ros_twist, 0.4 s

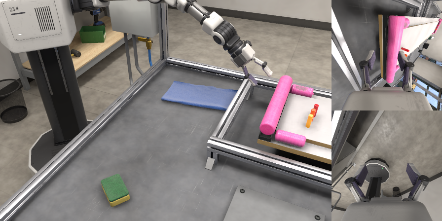R 679 -247 139, 0 0 -100, 0 -100 0, 96. L 694 787 194, 52 51 -68, 48 48 73, 59. Camera 1560 158 824, -77 22 -60, 30 95 -4

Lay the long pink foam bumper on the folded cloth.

right_twist: {linear: {x: -0.001, y: -0.001, z: -0.094}, angular: {x: 0.00, y: 0.00, z: 0.00}}
right_gripper: {position: 0.096}
left_twist: {linear: {x: -0.001, y: -0.001, z: 0.000}, angular: {x: 0.00, y: 0.00, z: 0.00}}
left_gripper: {position: 0.059}
